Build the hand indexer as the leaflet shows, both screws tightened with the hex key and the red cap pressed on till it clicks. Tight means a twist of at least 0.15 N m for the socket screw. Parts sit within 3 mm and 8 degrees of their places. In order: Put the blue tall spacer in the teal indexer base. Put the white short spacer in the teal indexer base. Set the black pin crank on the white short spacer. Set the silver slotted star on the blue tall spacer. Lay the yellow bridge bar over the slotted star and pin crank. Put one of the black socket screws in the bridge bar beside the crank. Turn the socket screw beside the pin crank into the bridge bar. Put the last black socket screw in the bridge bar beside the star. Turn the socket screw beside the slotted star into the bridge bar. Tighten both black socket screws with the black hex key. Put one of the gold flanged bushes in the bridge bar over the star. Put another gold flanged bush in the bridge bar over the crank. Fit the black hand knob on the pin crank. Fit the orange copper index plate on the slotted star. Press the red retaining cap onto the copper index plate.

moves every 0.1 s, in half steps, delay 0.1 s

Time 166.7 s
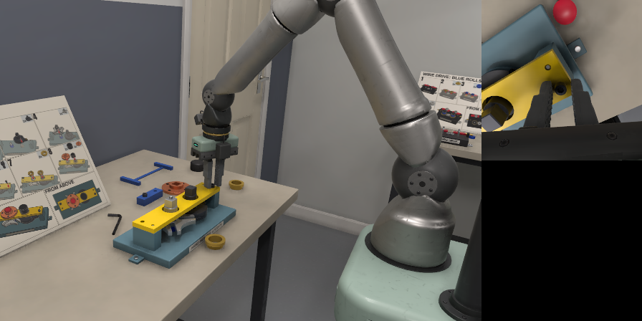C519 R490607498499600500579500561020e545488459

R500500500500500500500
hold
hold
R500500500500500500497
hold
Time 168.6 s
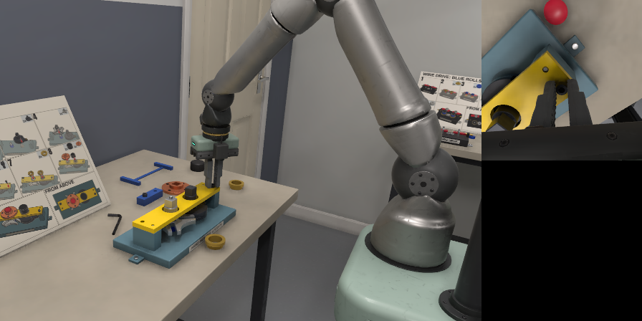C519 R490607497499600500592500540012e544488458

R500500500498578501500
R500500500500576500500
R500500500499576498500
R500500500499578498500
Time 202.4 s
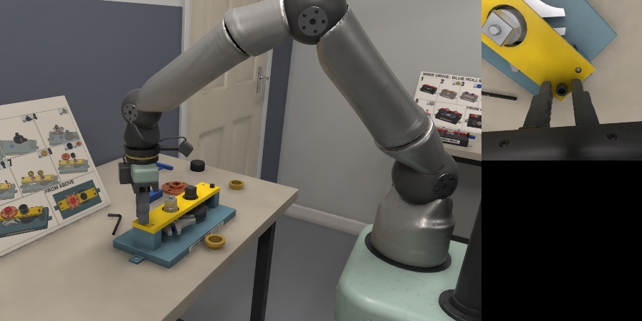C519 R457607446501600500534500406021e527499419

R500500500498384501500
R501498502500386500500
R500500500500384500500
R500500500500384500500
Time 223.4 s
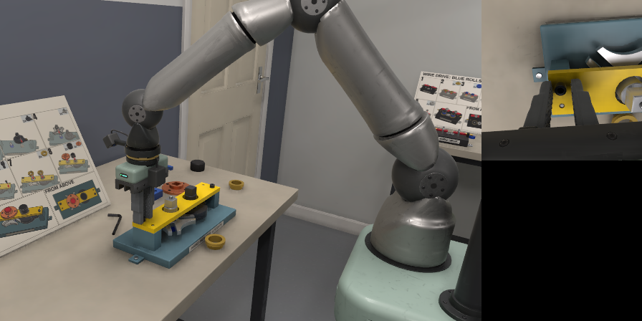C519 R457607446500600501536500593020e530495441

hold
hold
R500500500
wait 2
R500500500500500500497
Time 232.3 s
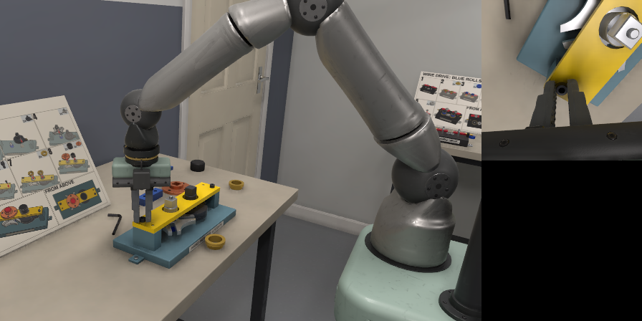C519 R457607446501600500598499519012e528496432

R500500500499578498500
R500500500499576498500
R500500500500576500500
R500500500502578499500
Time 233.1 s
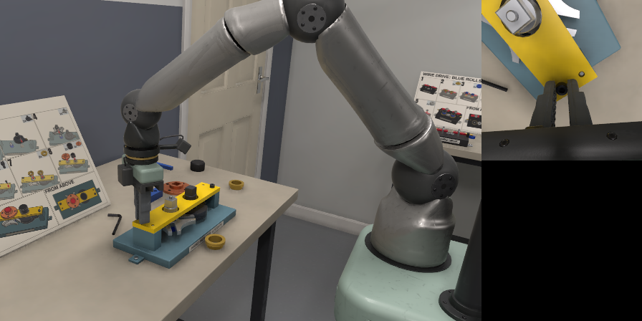C519 R457607446501600499548498412012e527498422

R500500500500576500500
R500500500502576499500
R501500502502570499500
R500500500500540500500
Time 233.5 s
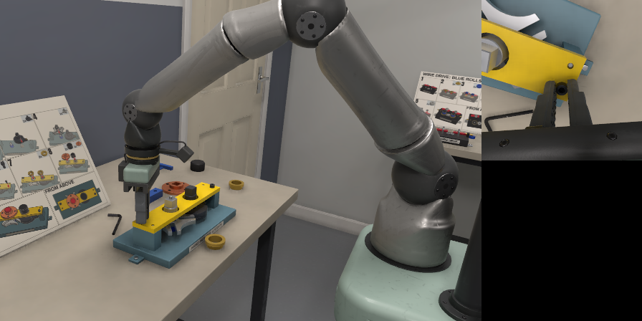C519 R457607445500600498490498401012e526500416

R500500500500512500500
hold
hold
R500500500500500500508
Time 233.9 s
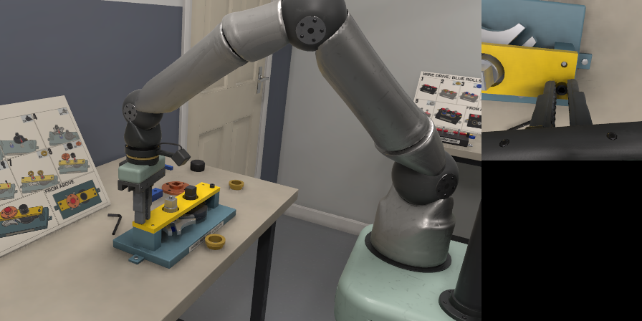C519 R457607445500600498472499404012e526501415

hold
hold
hold
hold
R500500500500488500500
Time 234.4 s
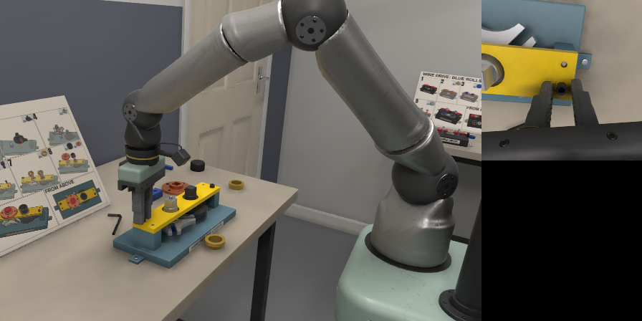C519 R457607445500600498472499404020e526501415

R500500500500446500500
R500500500500404500500
R500500500500386500500
R500500500500384500500
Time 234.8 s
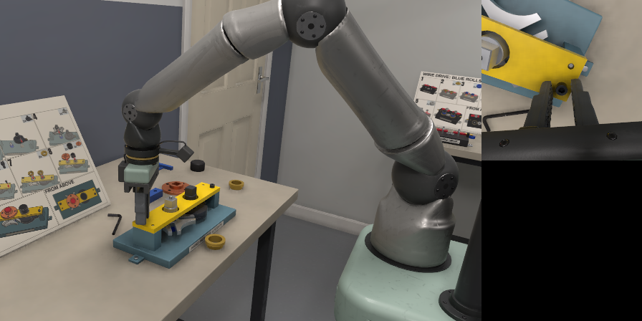C519 R457607446501600499511499401020e527499418

R500500500498384501500
R502500499498384501500
R501500502500384500500
R501500502500384500500
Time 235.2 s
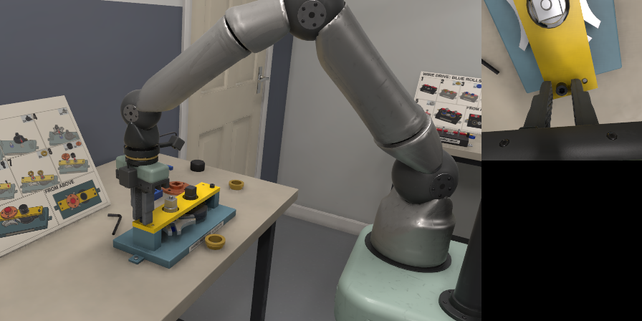C519 R457607446501600499585499447020e527497426

R500500500500384500500
R500500500500386500500
R500500500500384500500
R500500500500384500500
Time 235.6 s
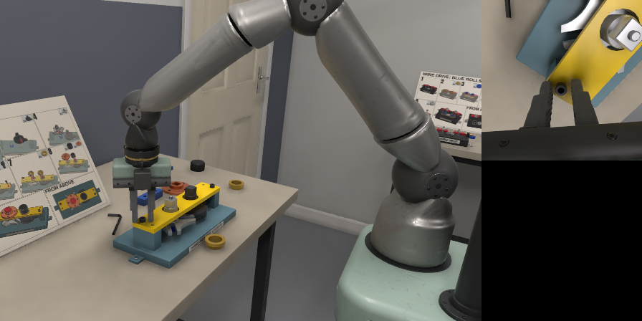C519 R457607446501600501597499522020e528496434

R500498500500384500500
R500500500500396500500
R500500500500440500500
R499500498499480498500
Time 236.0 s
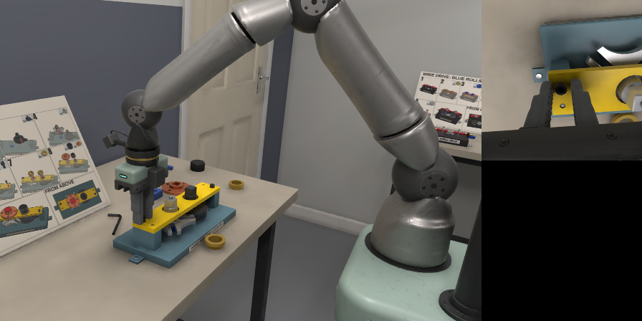C519 R457607446500600501537499593020e529495441

R499500498
hold
hold
hold
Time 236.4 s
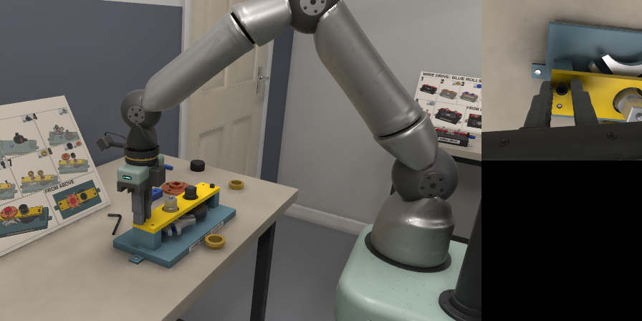C519 R456607446501600501528499596020e529495442

R500500500500500500497
R500500500500500500496
R500500500500500500497
hold
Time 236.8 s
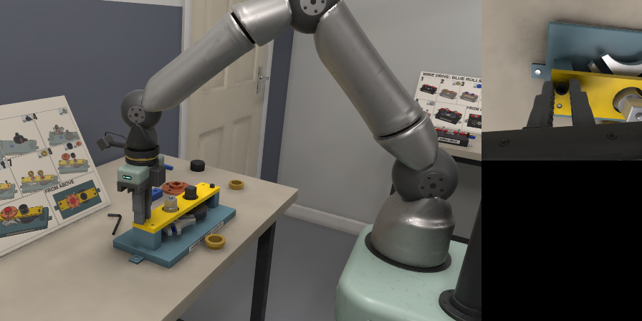C519 R456607446501600501528499596014e529495442

R500500500500502500497
hold
hold
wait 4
R500500500500506500500
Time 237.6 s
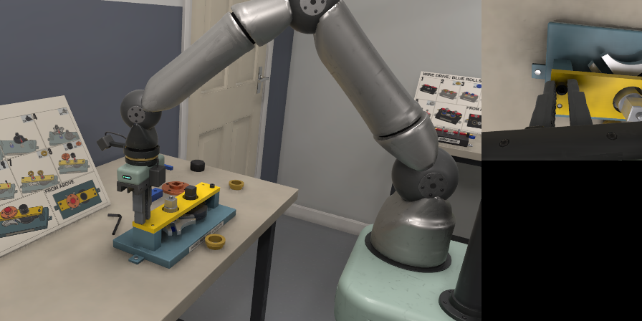C519 R456607446501600501529499596012e529495442

R500500500500536500500
R500500500500564500500
R500500500500576500500
R500500500500578500500
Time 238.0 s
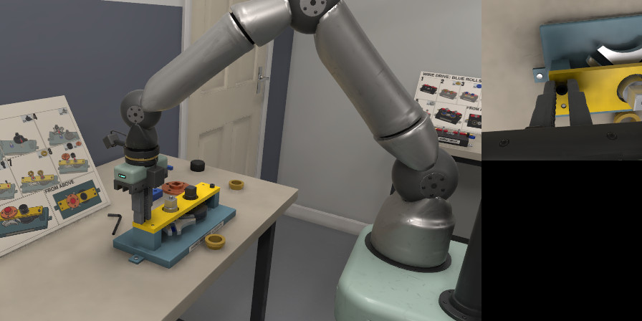C519 R456607446501600501553499585012e529495439

R500500500500576500500
R500500500500576500500
R500500500502576499500
R500500500502578499500
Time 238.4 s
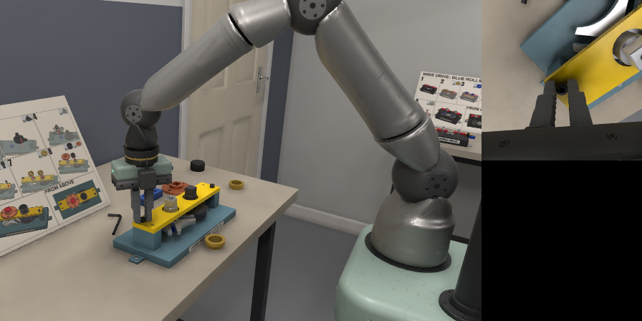C519 R457607446501600500588499547012e528496435

R500500500500578500500
R500500500500576500500
R500500500500576500500
R501500502500576500500
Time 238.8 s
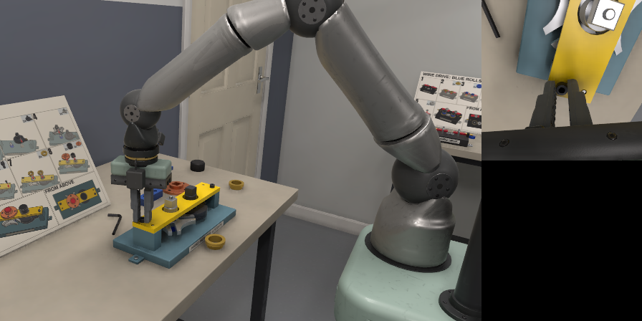C519 R457607446501600499599499489012e528497429

R501500502502576499500
R500500500502578499500
R500500500500578500500
R500500500500576500500
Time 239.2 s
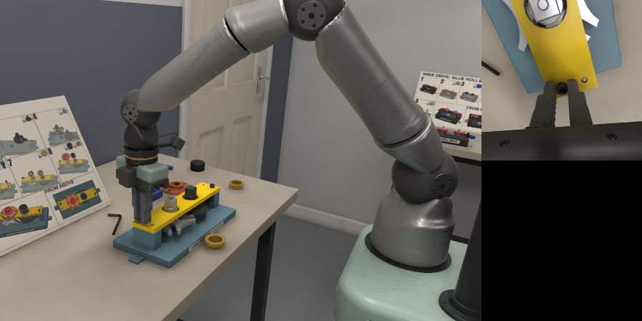C519 R457607446501600499571498430012e527498424

R500500500502576499500
R500500500502578499500
R500500500500576500500
R500500500500576500500
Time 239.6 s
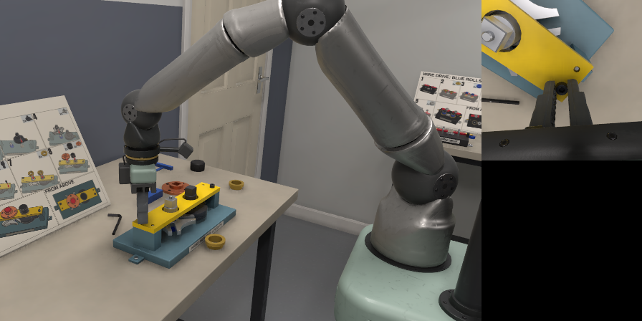C519 R457607446501600499526499404012e527499419

R500500500500570500500
R500500500500540500500
R500500500500512500500
hold
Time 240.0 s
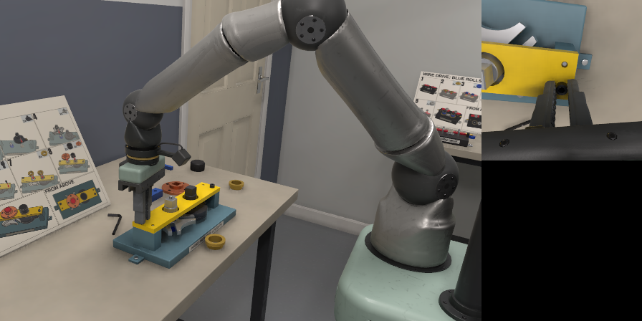C519 R456607445500600498472498404012e526501415

hold
R500500500500500500508
hold
hold
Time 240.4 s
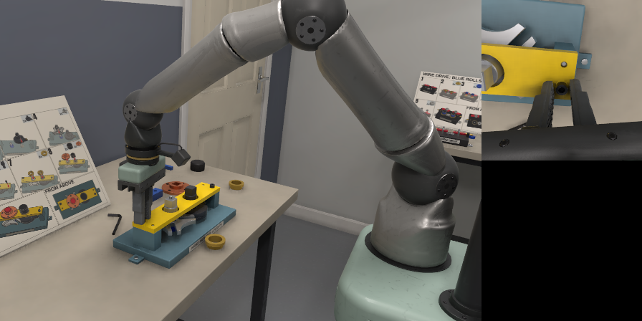C519 R456607445500600498471498404020e526501415

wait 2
R500500500502500499500
R501500502e499508482
R501500502503500501500e498510478
Re499506487
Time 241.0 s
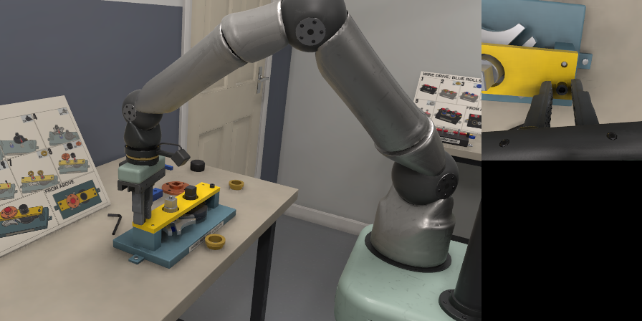C519 R457607446500600499471499404020e526501413

R500500500
hold
hold
R500500500500472500500
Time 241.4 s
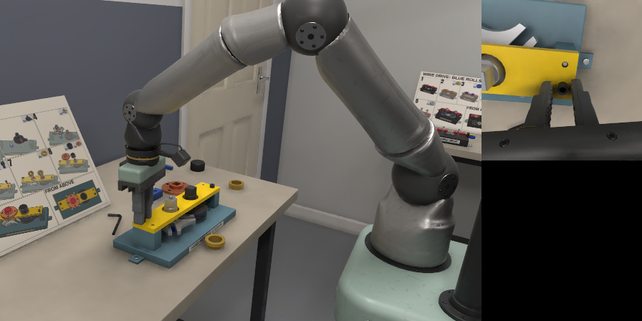C519 R457607446500600500471500404020e526502411

R500500500500426500500
R500500500500394500500
R499500498500384500500
R499500498500384500500
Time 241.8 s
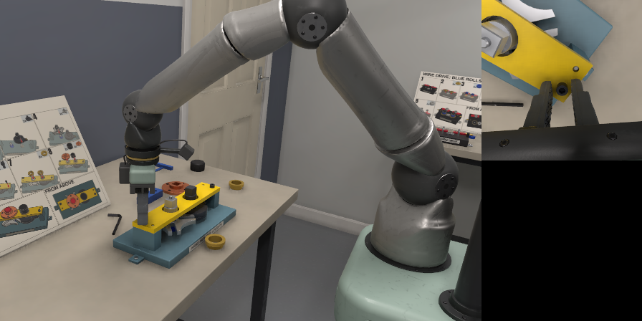C519 R457607446500600500520500402020e527500416

R500498500500384500500
R501498502500384500500
R500500500498384501500
R499500498498384501500
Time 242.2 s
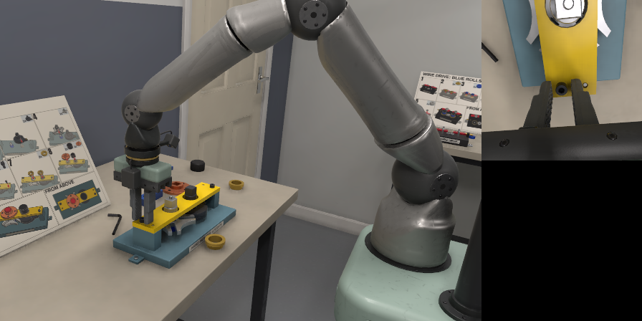C519 R457607446500600500594500465020e528497424

R500500500500384500500
R500500500500384500500
R500500500500386500500
R500500500500386500500
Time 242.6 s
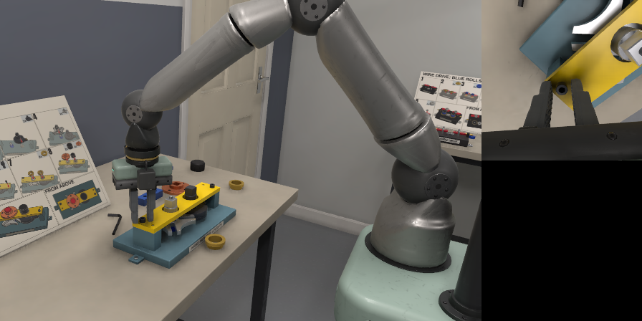C519 R457607446500600500586500551020e529496433

R500500500500384500500
R499500503500410500500
R500500500500458500500
hold
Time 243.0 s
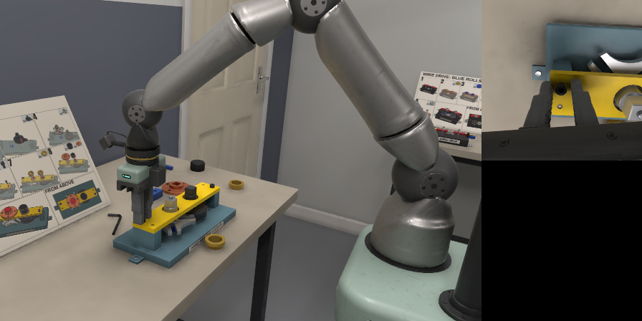C519 R456607446500600500530500595020e529495440

hold
hold
hold
R500500500500500500497
R500500500500500500496
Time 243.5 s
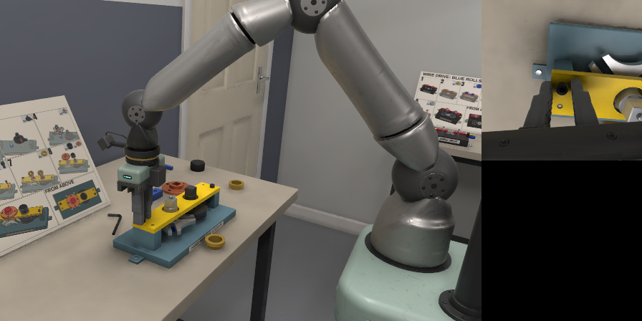C519 R456607446500600500529500596020e529495440

R500500500500500500497
hold
R500500500500500500497
hold
